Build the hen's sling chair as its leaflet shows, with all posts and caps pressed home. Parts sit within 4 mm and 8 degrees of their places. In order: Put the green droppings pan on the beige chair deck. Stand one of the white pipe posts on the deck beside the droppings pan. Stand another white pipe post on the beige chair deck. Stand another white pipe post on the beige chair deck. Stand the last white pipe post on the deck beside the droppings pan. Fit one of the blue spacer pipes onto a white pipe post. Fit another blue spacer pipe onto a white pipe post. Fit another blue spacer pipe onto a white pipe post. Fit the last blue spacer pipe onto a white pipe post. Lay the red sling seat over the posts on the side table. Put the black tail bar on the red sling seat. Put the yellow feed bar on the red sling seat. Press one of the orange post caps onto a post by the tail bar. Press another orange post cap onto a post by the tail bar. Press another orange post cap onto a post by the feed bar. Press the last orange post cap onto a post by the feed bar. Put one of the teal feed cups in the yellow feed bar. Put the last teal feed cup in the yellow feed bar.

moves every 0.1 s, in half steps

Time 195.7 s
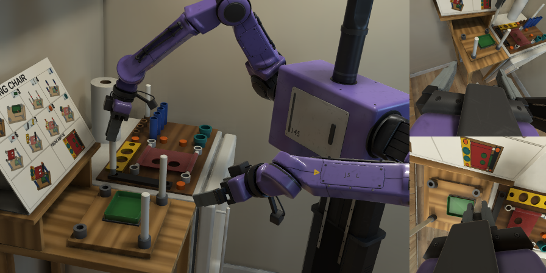C526 R441670578474596494477500597020e523565578 L515651487439558554567500574094e626605429

R470502354500474500500e492536441
R466498356500476500500e489540443
R464496354498476500500e485544448
R464498352498476500500
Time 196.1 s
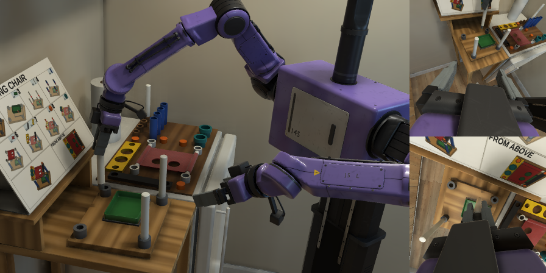C526 R436670555475596491465500594020e521571569 L515651487439558554567500575094e626605429

R466500352498476500500
R469502360498478502500
R472502373498480502500
R476506395498484502500
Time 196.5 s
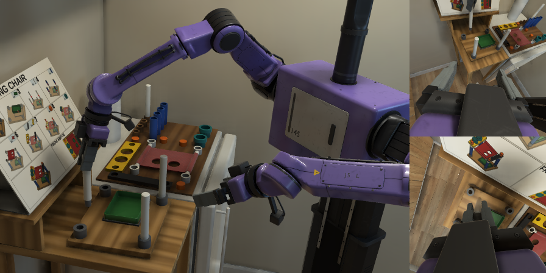C526 R431670534476596487454500589020e518579562 L515651486439558554567500575094e626605429

R480510418500486502500
R487520447500490500500
R493526467
R498532482500496500500
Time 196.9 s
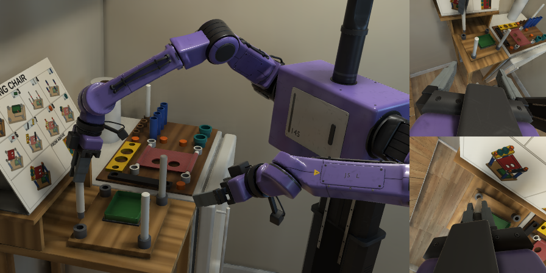C526 R429673525477596486449500586020e514586559 L515651487439558554567500574094e626605429

R497534492
R498532496
R498526500
R500518502
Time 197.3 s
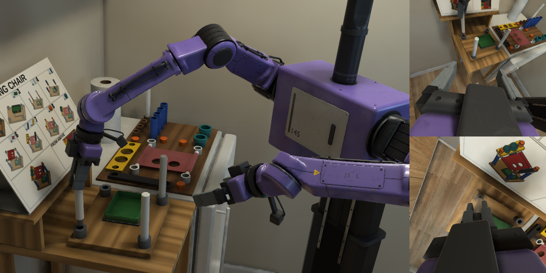C526 R429678524477596486449500586020e513589558 L515651487439558554567500574094e626605429

hold
hold
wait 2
R498500498
R498502498
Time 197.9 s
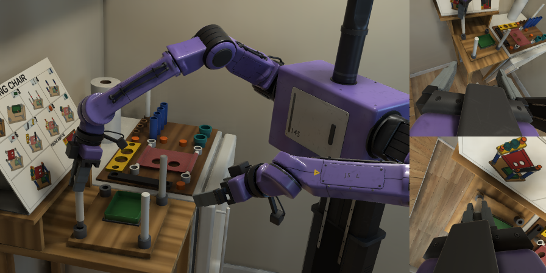C526 R429679524477596486449500586020e513589558 L515651487439558554567500574094e626605429

R498502498
R498502498
hold
hold
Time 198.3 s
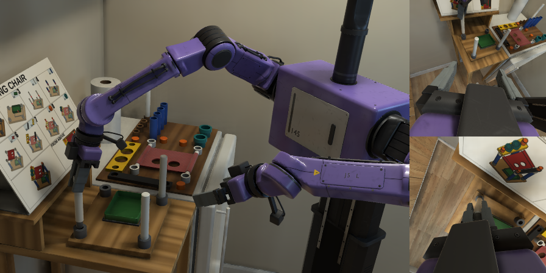C526 R428679524477596486449500586020e512590558 L515651487439558554567500574094e626605429

R500500500
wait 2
R500502502
R502504502
R502506502
R502506502
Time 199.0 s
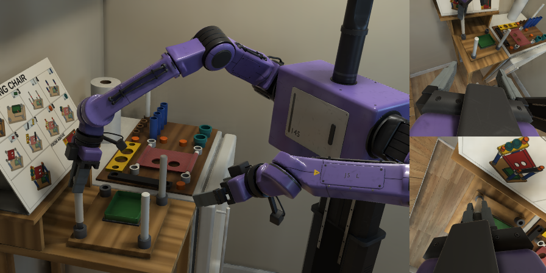C526 R428680524477596486449500586020e512590558 L515651487439558554567500574094e626605429

R502508500
R502508500
R502508498
R502506500
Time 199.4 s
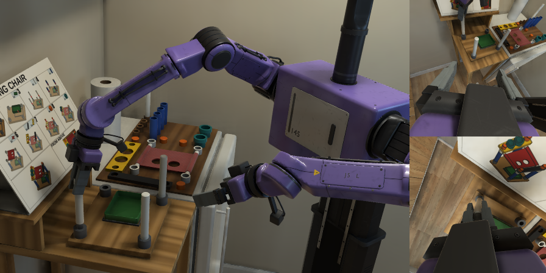C526 R429681524477596486449500586020e512590558 L515651487439558554567500574094e626605429

R502504500
hold
hold
hold
R500504500
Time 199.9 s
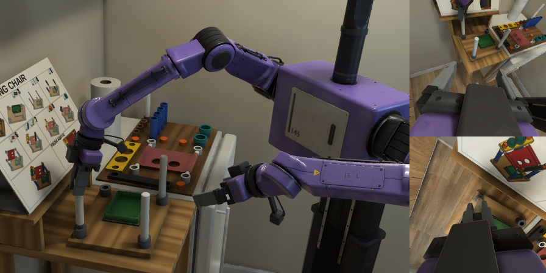C526 R429682524477596486449500586020e512590558 L515651487439558554567500574094e626605429

R500508500
R500514500
R500516500
R500516500
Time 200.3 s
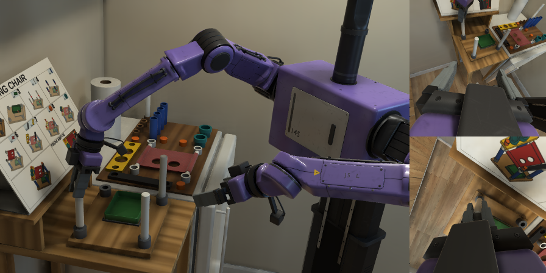C526 R429684524477596486449500586020e511591558 L515651487439558554567500574094e626605429

R500514500
R500514500
R500514500
R500516500
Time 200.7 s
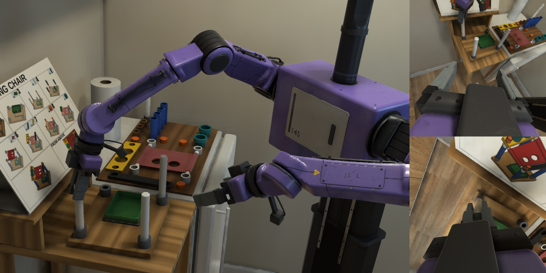C526 R429685524477596486449500586020e511593558 L515651487439558554567500574094e626605429

R500518500
R500518500500500500500
hold
hold
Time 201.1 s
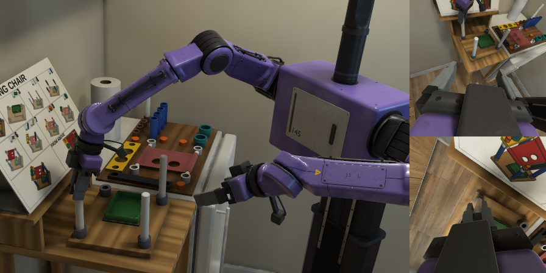C526 R429685524477596486449500586020e510593558 L515651487439558554567501574094e626605429

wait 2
R500512498
R500508498
R500504498
R500500498
hold
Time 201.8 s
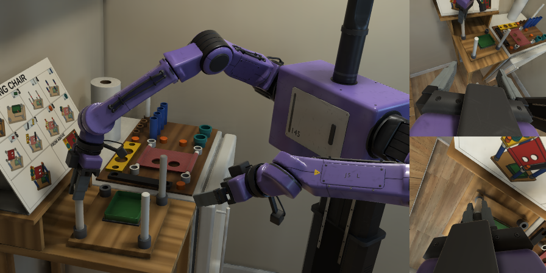C526 R428685524477596486449500586020e511593558 L515651487439558554567500574094e626605429

hold
hold
R500498498500500500509
R500496498
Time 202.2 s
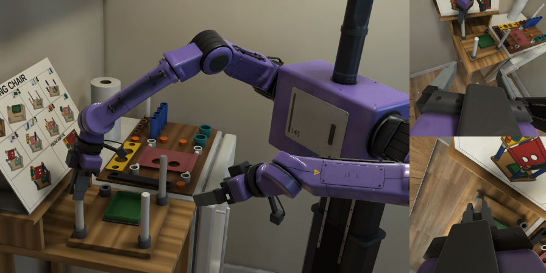C526 R428685524477596486449500586021e511592558 L515651487439558554567500574094e626605429

R500494498500500500509
R500492498500500500509
R500490498
R500490498500500500509
hold
R500490500500500500509
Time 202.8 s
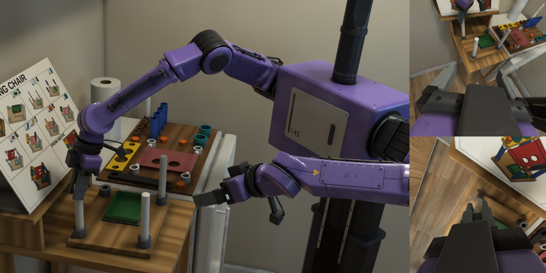C526 R429685524477596486449500586021e511592558 L515651487439558554567500574094e626605429

R500492500
hold
hold
R502496500500500502521
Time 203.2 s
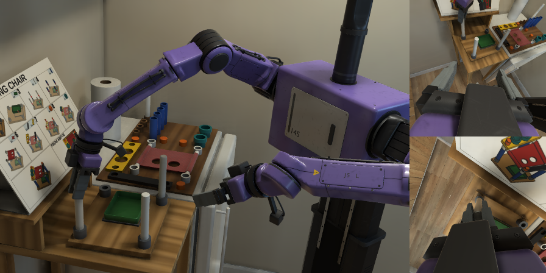C526 R428684524477596486449501586021e511592558 L515651487439558554567500574094e626605429

hold
hold
hold
R500502500
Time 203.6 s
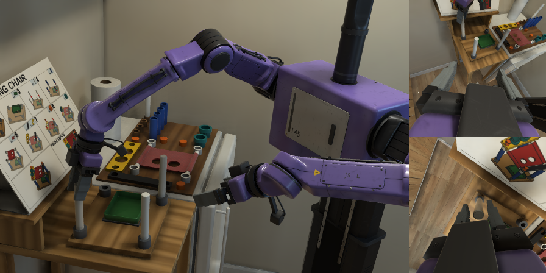C526 R429684524476596486449500586042e511592558 L515651487439558554567500574094e626605429

hold
hold
hold
R502492502e505498494
R502482502
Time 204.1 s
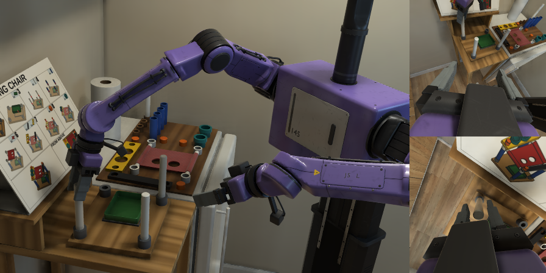C526 R429684524477596486449500586042e511592558 L515651487439558554567500574094e626605429

R504462502
R505444507
R512428521500504500500
R518424546500508500500
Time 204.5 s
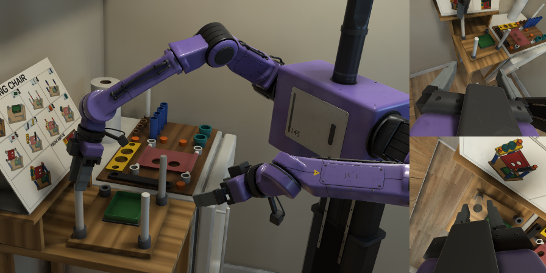C526 R430675525476596486449500586042e514587558 L515651486439558554567500574094e626605429

R522442582500514500500
R525468613500520500500
R529490637500524500500
R530500650500526500500e522446544
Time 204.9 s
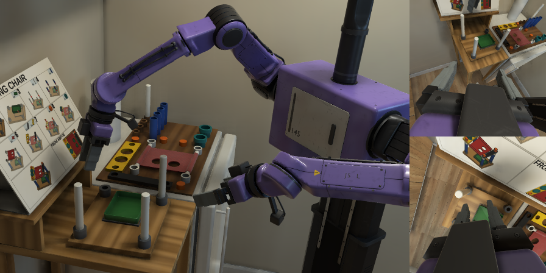C526 R433670542474596488458500591042e519577563 L515651487439558554567500574094e626605429

R529504656500526500500e518450548
R529504657500526500500e513456551
R531502658500526500500e511460555
R531500656500526500500
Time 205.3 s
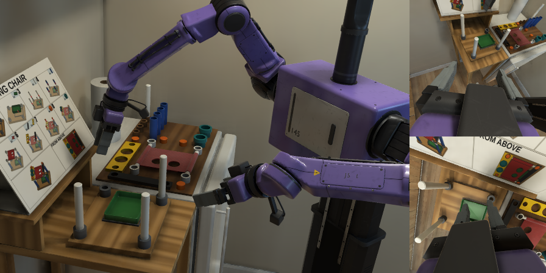C526 R438670566473596491471501596042e521569571 L515651487439558554567500574094e626605429

R534500652500526500500
R534502650500526500500
R534504648500526500500
R532502648502526500500
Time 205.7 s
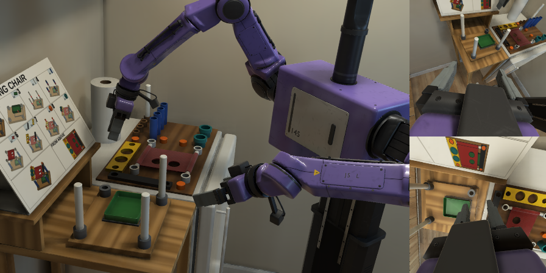C526 R443670589471596494484501599042e522564582 L515651487439558554567500574094e626605429

R526502647502526500500
R522504649502526500500
R518508648500528500500
R518510650500526500500
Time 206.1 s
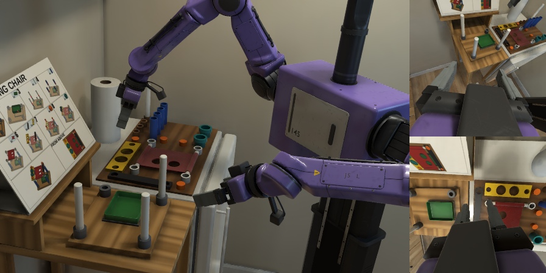C526 R446671612471596499498501600042e522562592 L515651487439558554567500574094e626605429

R518506652500526500500e484502561
R517502656502526500500e484506559
R515496660502528500500
R511494662502528500500
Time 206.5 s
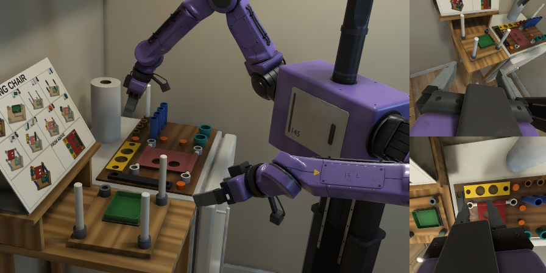C526 R449671636471596503512501599042e520562602 L515651487439558554567500574094e626605429

R509492660502528500500
R507494657502528500500
R509498654502528500500
R512498648502528500500
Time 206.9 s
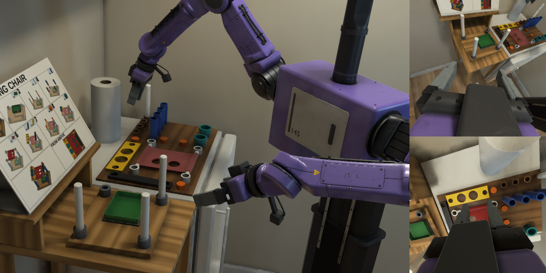C526 R450671660472596507527501596042e517565613 L515651487439558554567500574094e626605429

R514500648502526500500
R514500648502526502500
R514504650502526502500
R514506652500528502500
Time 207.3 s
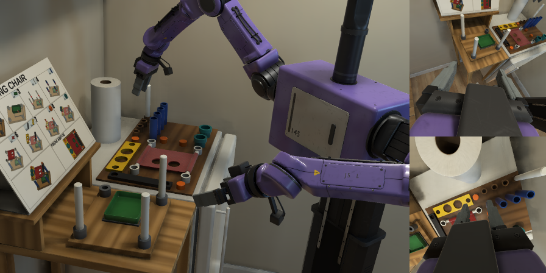C526 R452671683472595511540501592042e514570623 L515651487439558554567500574094e626605429

R511506654500528500500
R509506656502528500500
R507504653502526500500e479576572
R506502647502526500500
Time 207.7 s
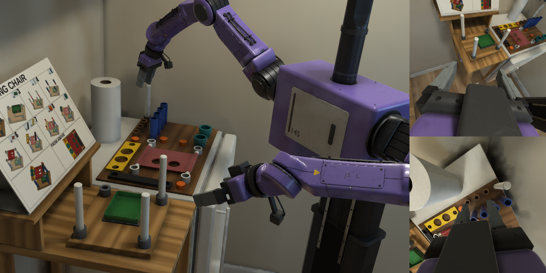C526 R454672707474596515553501585042e512580635 L515651487439558554567500574094e626605429

R505502633502524502500
R505508615502520502500
R504522585502516502500
R503538557
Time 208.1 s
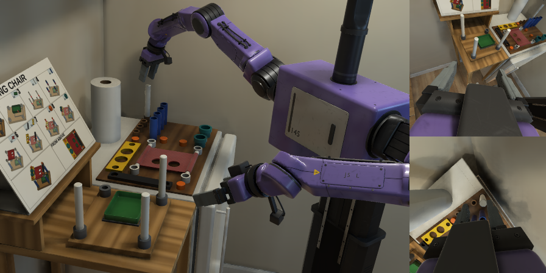C526 R455673724476595518562501579042e511593646 L515651487439558554567500574094e626605429

R501552530
R499560512
R500564502
R500560498
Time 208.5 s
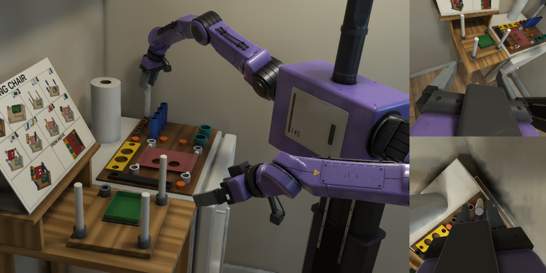C526 R455683727476595518563501578042e510600650 L515651487439558554567500574094e626605429

R500550496
R500538496
R500524496
hold
